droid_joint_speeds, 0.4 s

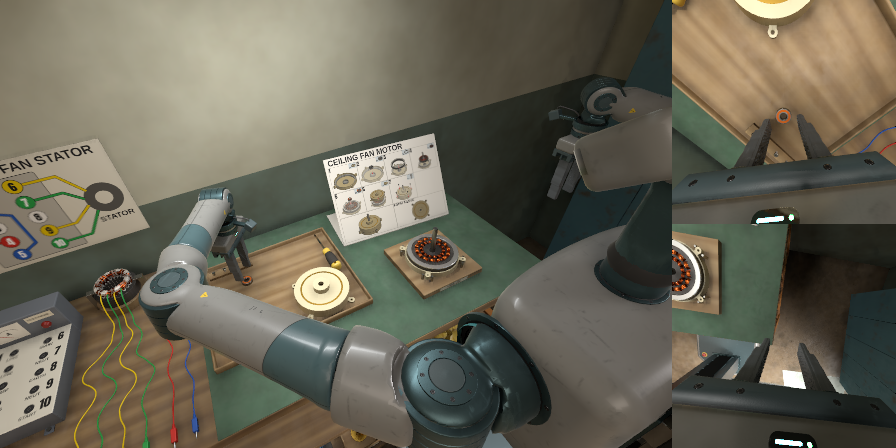R joints 99 85 -79 126 -77 106 -137, 398 -469 223, 0 0 -100, 0 -100 0, 52. L joints 87 44 -92 68 -90 85 -102, 725 411 62, 0 0 -100, -82 58 0, 48. Torso joints 654. Base. Camera -31 391 775, 72 -29 -63, -43 -90 -8

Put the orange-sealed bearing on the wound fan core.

[0.00, 0.00, 0.00, 0.00, 0.00, 0.00, 0.00, 0.60, -0.05, -0.01, -0.01, -0.02, -0.02, -0.06, 0.00, 0.62, 0.000, 0.000, 0.000, 0.000]
